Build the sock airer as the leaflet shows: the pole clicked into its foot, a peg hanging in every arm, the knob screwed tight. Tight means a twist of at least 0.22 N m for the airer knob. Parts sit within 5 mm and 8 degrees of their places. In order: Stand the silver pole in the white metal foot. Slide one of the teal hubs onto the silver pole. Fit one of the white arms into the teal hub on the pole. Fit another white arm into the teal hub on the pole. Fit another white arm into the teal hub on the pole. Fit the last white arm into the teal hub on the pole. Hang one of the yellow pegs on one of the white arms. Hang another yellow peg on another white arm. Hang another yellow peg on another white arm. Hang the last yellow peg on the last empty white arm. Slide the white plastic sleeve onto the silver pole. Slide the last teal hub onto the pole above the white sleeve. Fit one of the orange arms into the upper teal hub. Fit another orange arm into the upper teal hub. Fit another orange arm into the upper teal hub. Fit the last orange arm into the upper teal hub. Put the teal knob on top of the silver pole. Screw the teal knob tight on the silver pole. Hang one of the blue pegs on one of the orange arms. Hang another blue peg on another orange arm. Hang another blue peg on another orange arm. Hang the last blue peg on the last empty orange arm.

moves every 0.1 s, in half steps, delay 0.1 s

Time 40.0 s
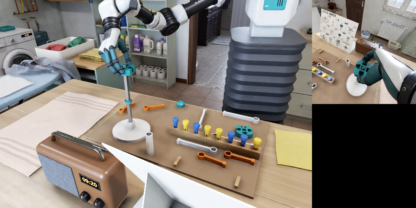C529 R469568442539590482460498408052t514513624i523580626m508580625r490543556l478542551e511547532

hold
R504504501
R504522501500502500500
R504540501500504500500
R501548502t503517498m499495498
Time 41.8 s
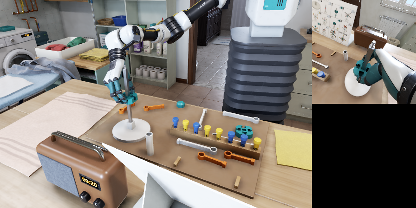C529 R469595442537590479456498410052t515513624i523580626m507580624r490543556l478542551e516557533

hold
hold
R504496501
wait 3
Rt502514498i499490498m500496499
R504498501t501505500i499496500m500498500
Rt500499500i500501500m500501500
Rt500497500i500503500m500503500
Rt500495500i500505500m500505500
R504498501t500491500i500509500m500509500r500500503l500499501
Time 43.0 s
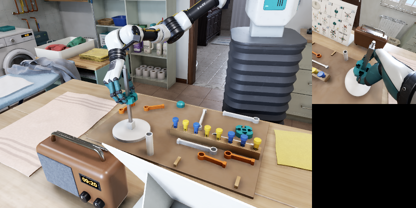C529 R469595442538590480456498410057t514511624i523582626m507582625r490543556l478542551e516557533

Rt500493500i501507500m500506501r500499504l501498505
Rt501497500r500498507l500498504
Rr500499504l501498504
Rm499500500r500500503l500499504
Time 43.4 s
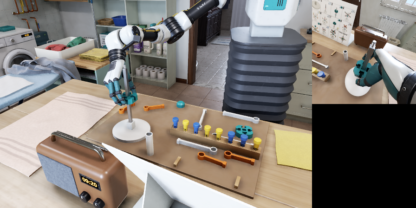C529 R469596442538590480456498410071t515504624i524590626m507589625r490541562l478540555e516557533

R504494501i500499500r500500502
R501480502r500500502l500501503
R494464506l501500502
R477458514r500499501
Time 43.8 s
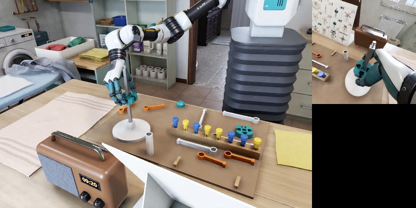C529 R469594442538590480456498410070t515504624i524589626m506589625r490541564l478539559e515556533

R458464521r500499501
R454476521r500499501
R459486519
R478492512
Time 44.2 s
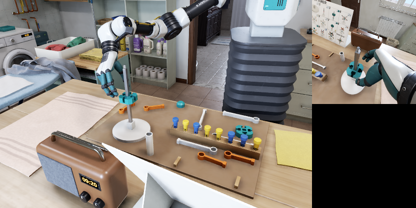C529 R461588446538590480456498410070t515504624i524589626m506589625r490540566l479539560e513551530

R494494506
hold
hold
hold
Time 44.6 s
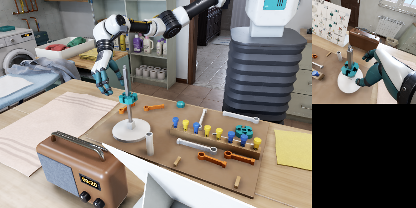C529 R458588447538590480456498410070t515504624i524589626m506589625r490540566l479539560e513550529

R509494524506490508500t500511500i500490500m500489500
R518492545514478515500t500512500i500489500m500488500
R532494560521464521500t500511500i500489500m500488500
R551500559524452524500t500510500i500488500m500488500
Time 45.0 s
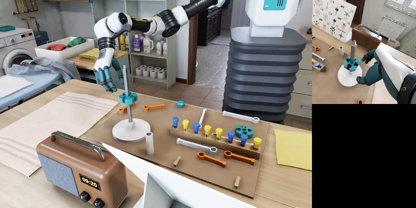C529 R461588454531595493469503405048t515515624i524579626m506578625r490540566l479539560e511549536

R574514552524442524500t500509500i500487500m500488500
R594528541522434523500t500509500i500492500m500495500
R610540529516428517500t500508500i500494500m500495500
R619548520509424511500t500503499i500496499m500497499l500500499
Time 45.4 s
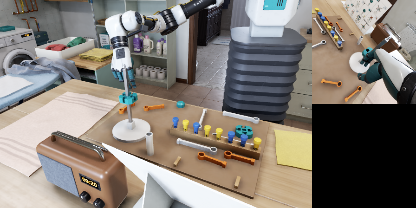C529 R478593464512598517512516402027t515525625i524567626m506568626r490540566l479539560e511551545

R627552509503426505500t500503500i500498500m500497500l500501500
R633556503498428501500t500504499i500497499m500498499
R634558501492432498500t500510498i499495499m500496499r500500498l500501498
R634560501487436494500t500501500i500499500m500499500r500500501l500499500
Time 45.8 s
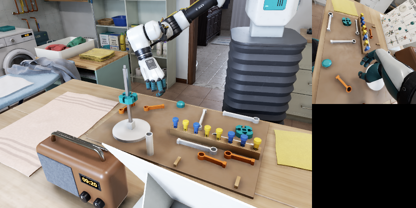C529 R503605465500598519558516420017t516531624i524562625m506564625r490540565l479540559e518561546

R634558499482440490500t499498501i500502501m500501501r500500501l500499500
R635554497481444488500
R627544495479450487500i500502500
R611534492479458487500
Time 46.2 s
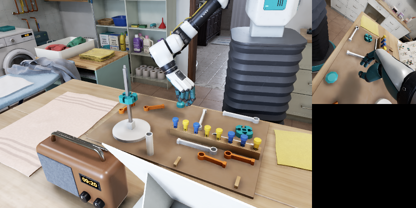C529 R530617464501600506585502448020t515529624i524564626m506565626r490540566l479539559e530575546

R585524495483468488500
R557514497488478492500
R528504498
hold
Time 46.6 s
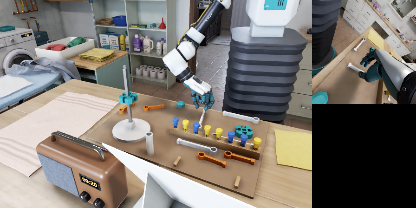C529 R543621463506600497593493464021t515529625i524565625m506565626r490540566l479539559e538581545

hold
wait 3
R501498498
R501500498
hold
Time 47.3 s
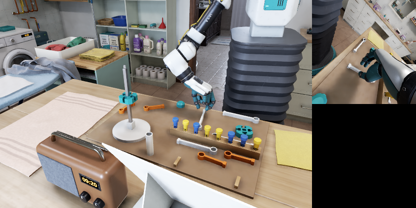C529 R543621462507600497593493463021t515529625i524565625m506565626r490540566l479539559e538581545

R502498499
hold
hold
R506512502500498500500
R508526502501498498500
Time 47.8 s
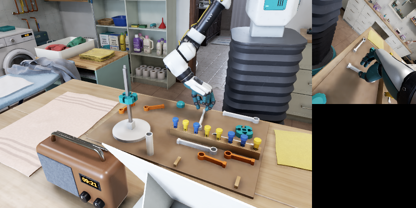C529 R543621462507600497593493463021t515529625i524565625m506565626r490540566l479539559e538582545

R510534501
R506532500
R504530501
R503524503
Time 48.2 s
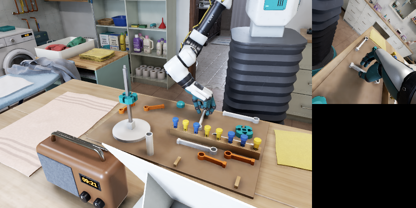C529 R544628462508600497593492464021t515529625i524565625m506565626r490540566l479539559e542584544

R504514501
hold
hold
Rt500505500i500495500m500494500
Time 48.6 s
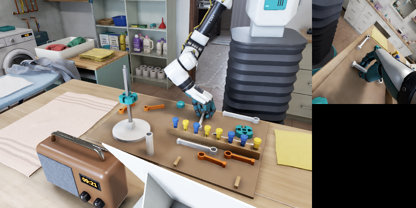C529 R544630463507600497593492464020t515529624i524565625m506565626r490540566l479539559e543585544

hold
Rt500506500i500495500m500494500
Rt500506500i500495500m500494500
Rt500507499i500495500m500494499
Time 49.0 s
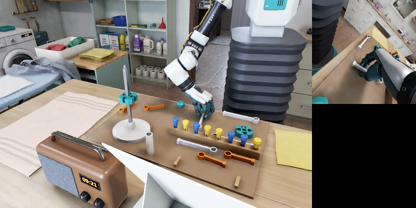C529 R544630463507600497593493464012t515532625i524559625m506558626r490540566l479539559e543585544

Rt500507499i500495500m500494499
Rt500507499i500495500m500497500
Rt500502499i500496500m500499500
Rt501508497i499497498m500497498r500500499
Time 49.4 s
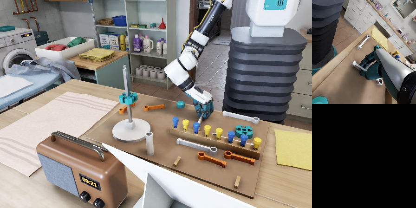C529 R544630463507600497593493464005t515534625i524555626m506554626r490540566l479539559e543585544

Rt501514495i498495497m500495496r500500497l501501498
Rt502519494i498494497m500493496
Rr500500497l501501497
Rr500500497
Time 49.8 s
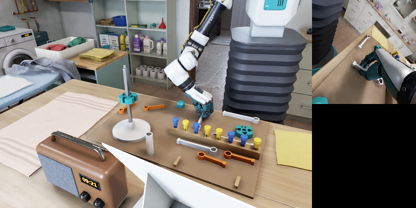C529 R544631463507600497593492464003t515536624i523554625m507554625r490540564l479540557e543585544

Rt501516494r500500497l500500498
Rr500500497l500500498
hold
R504490501r500500497l500501498
R506472502
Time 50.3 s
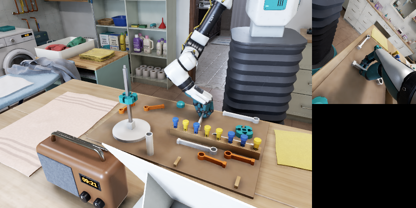C529 R544631463507600497593492464003t515536624i524555625m507554625r490540560l479540554e543585544

R493456502503504505500r500501498l500501498
R469452505506510514500
R441456509511520524500
R413456511517532534500r499501499l500501499
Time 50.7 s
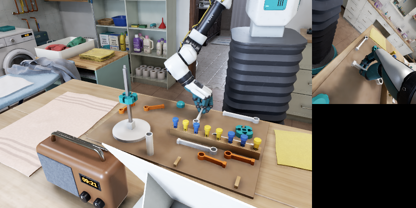C529 R540623464501600500592499460003t515536624i524555625m507554625r490541558l479541552e537581546

R393454509519542541500
R383450506517548541500
R380448503516552538500t502515495r500501499
R378450503512554535500
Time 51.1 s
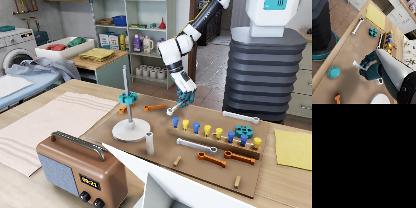C529 R516614466477596516572528436003t515536624i524555625m507554625r490542557l478542551e529574546

R376450502509558532500
R374446501504562528500
R375442498501566525500
R376438496497568522500
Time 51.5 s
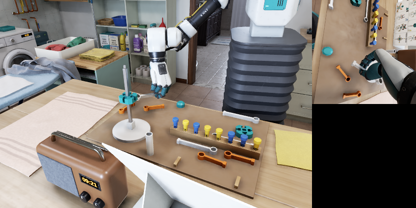C529 R490603468469589533532543416003t515536624i524555625m507554625r490542556l478542551e523568541

R382436489492570519500
R389438481487570515500
R407444461481568509500
R426446435472562502500
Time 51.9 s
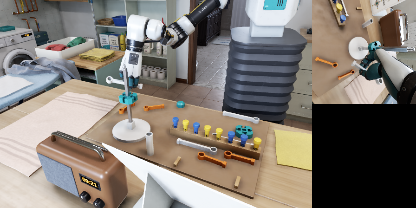C529 R466591465478588542483539409003t515536624i524555625m507554625r490542556l478542551e520562528

R453452421471548498500
R482462421474532496500
R501486442482516497500
R505514470490506499500
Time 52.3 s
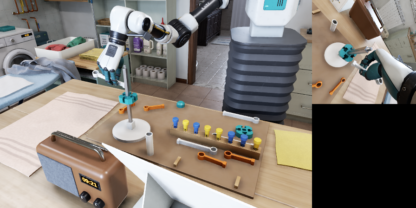C529 R458584450492595530456523413003t515536624i524555625m507554625r490542556l478542551e523556512

R504524493
hold
hold
hold
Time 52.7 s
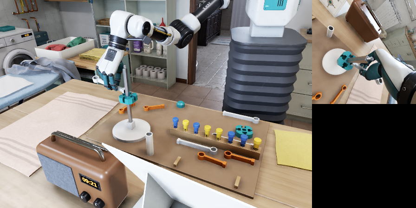C529 R458587448493596527455521413003t515536624i524555625m507554625r490542556l478542551e524557512

hold
hold
hold
hold
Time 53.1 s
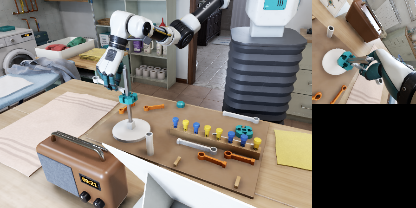C529 R458587448493596527455521413003t515536624i524555625m507554625r490542556l478542551e524557512

R503494503
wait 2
R503496503
hold
R501498502
R499500502501500502500
R498502501501500504500
R500506500
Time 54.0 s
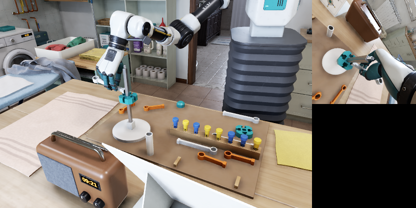C529 R457588448492596528455521413003t515536624i524555625m507554625r490542556l478542551e524557512

R504506501
R506502502
R506498500
R506498502499500498500
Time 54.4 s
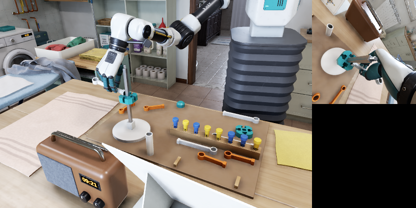C529 R457589448491596528455521413003t515536624i524555625m507554625r490542556l478542551e524558512

R504500501497500491500t501515495m498492496r500501499
R499502504493500483500
R494504505487500479500
R494506506486500477500
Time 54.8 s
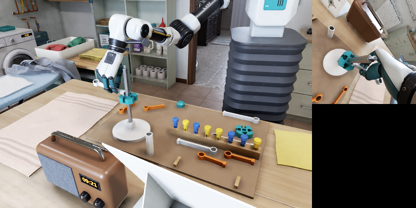C529 R457590447499597524457521412003t515536624i523555625m505554625r490543556l478542551e522555512

R496504505489500482500
R498500501492500491500
R499498502491502503500
R501498504480502511500
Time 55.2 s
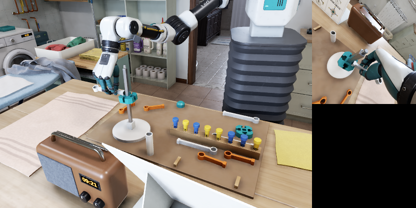C529 R456592447509598517459519411003t515536624i523554625m505554625r490543556l478542551e520554514

R503498509472500517500
R506498514469500518500
R509500513475500513500
R506502508486500506500
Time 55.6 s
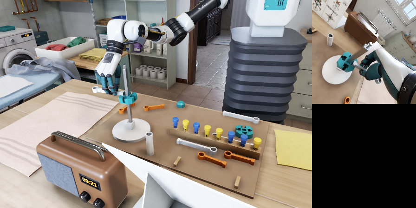C529 R457592448498600499457498410003t515536624i523554625m505554625r490543556l478542551e517559534

R503502503
hold
hold
R503498503
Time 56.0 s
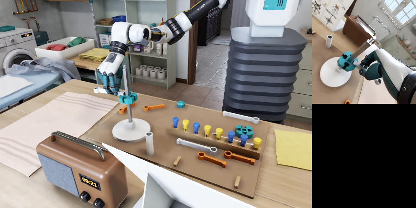C529 R457593448497600495457494410003t515536624i523554625m505554625r490543556l478542551e517559536

hold
Rt500515495i499493497
hold
R499500502
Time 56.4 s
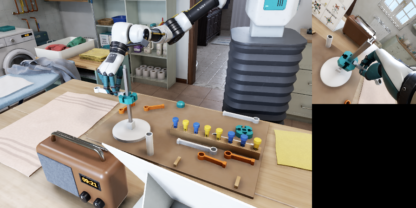C529 R457593449497600495457494410003t515536624i524555625m505554625r490543556l478542551e517559536

R499504502
R501506502
R501506502
R501504502
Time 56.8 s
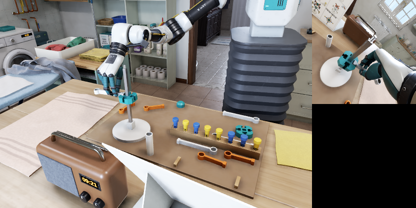C529 R457594448497600495457494410003t515536624i524554625m505554625r490543556l478542551e517560536

R501502502
R501502502
hold
hold
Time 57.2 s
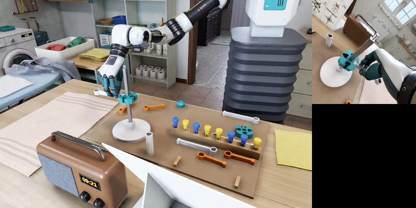C529 R457595448497600495457494410003t515536624i524554625m505554625r490543556l478542551e517560535

Rt499512496i498495498m500494497
Rt500504499i499498499m500498499
R499496504t500499500i500501500m500501500
Rt500497500i501503500m500503500
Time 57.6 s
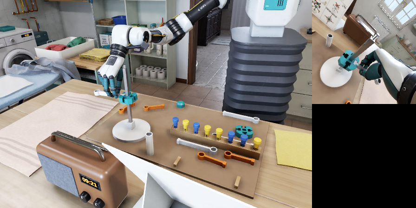C529 R457595448497600495457494410005t516535625i524555625m505555625r490543556l478542551e517560535

Rt500495500i501505500m500505500
Rt499492500i500509500m500510500r500499502l500500502
Rt500495500m501508500r500498506l501498505
Rt500498500i499504500r500499505l500499503
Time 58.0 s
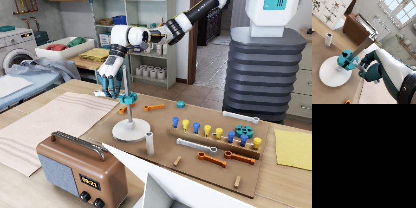C529 R456595449497600495457494410020t515528625i524564625m505563625r490542558l478541553e517560536

Rr500497504l501498505
Rr500498504l500499504
hold
hold
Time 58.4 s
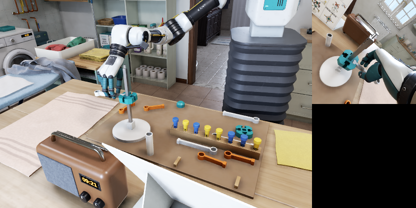C529 R457595449497600495457494410021t515529624i524565625m506565625r490539564l478539558e517560536

R506474500r500501502l501500501
R507450498
R507426498
R510412501502498501500
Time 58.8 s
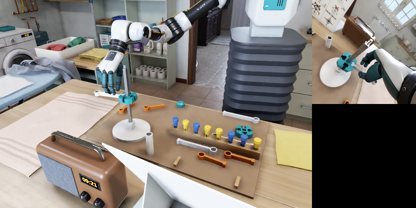C529 R457588448497600495457494410021t515529624i524564625m506565625r490540566l479539559e516557536

R518392503503496503500
R531382507505496504500
R555384513507496504500
R578404518509496505500
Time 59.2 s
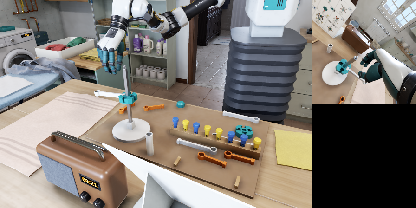C529 R463566450494600498460496409021t515529624i524564625m506565625r490540566l479539559e511550537

R604446521508494507500
R623492523511494505500
R633530524511494505500
R631552523509494505500
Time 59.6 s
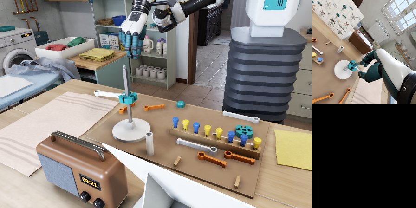C529 R485562454489599504463500407021t515529624i524564625m506565625r490540566l479539559e510548546

R623568521509494505500
R614578518510496503500
R605576513508496502500
R595570512508496502500
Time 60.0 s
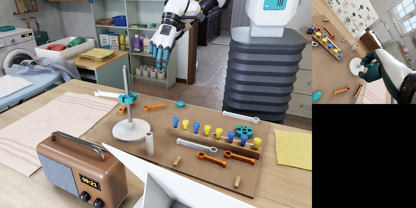C529 R508576458485599509466504406021t515529624i524564625m506565625r490540566l479539559e523569545

R574552512
R549536511504500501500
R523518507
hold
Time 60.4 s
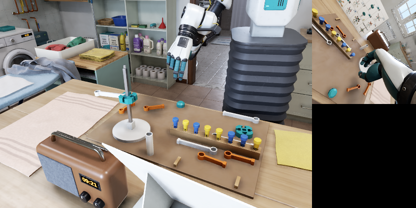C529 R519585460484598511467506406021t515529624i524564625m506565625r490540566l479539559e540583541

hold
hold
hold
hold
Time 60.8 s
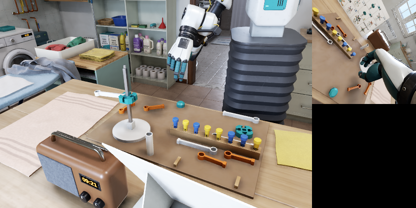C529 R519585461484598512467506406021t515529624i524564625m506565625r490540566l479539559e540583541

hold
R505498497
R504500495
hold
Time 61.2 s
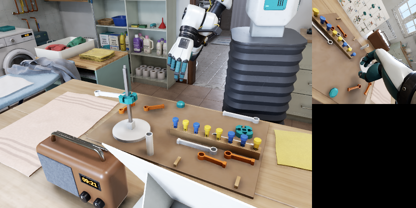C529 R519585460485598512467506406021t515529624i524564625m506565625r490540566l479539559e541583540

R502498499
hold
hold
B501503500
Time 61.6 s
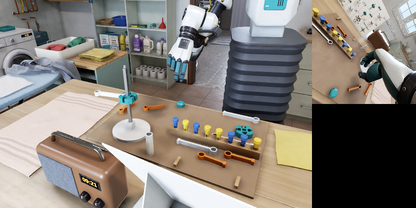C529 R519585460484598512467506406021t515529624i524564625m506565625r490540566l479539559e541583540

B503513500
B506527501
B509541501
B512551501
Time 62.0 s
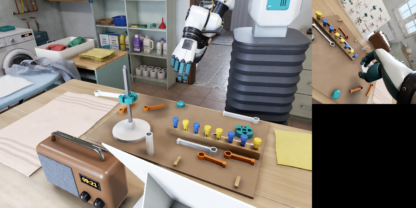C529 R527585456485598511467506406021t515529624i524564625m506565625r490540566l479539559e552584534

B514558501
B515561501
B514560501
B513554501
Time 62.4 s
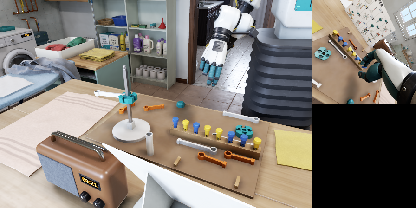C529 R552585443484598512467506406021t515529624i524564625m506565625r490540566l479539559e573584523

B511544501
B508532501
B504518501
hold
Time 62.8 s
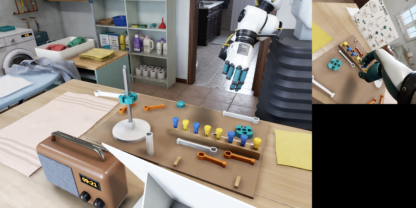C529 R565585435484598512467506406021t515529624i524564625m506565625r490540566l479539559e585583517

hold
hold
hold
hold
